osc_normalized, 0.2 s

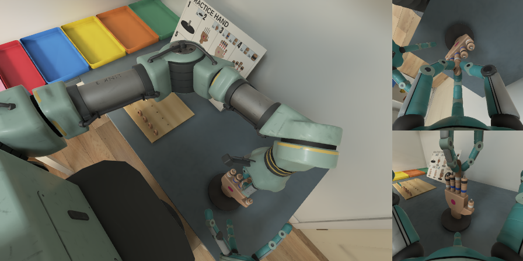R 357 -147 164, 76 64 0, 56 -66 -50, 142, tips 0 -109 127, 96 55 129, -96 55 129. L 421 -96 215, -1 -1 -100, 31 95 -1, 11, tips 0 13 146, 13 -7 146, -11 -6 146. Base. Camera 199 -54 690, 38 29 -88, 75 -65 11

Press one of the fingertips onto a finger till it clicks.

[0.000, 0.000, 0.000, 0.000, 0.000, 0.000, -1.00, 0.000, 0.000, 0.000, 0.000, 0.000, 0.000, 0.000, 0.000, 0.000, -0.001, 0.000, -0.011, 0.000, 0.000, 0.000, 1.00, 0.000, 0.000, 0.000, 0.000, 0.000, 0.000, 0.000, 0.000, 0.000, 0.000, 0.000, 0.000]
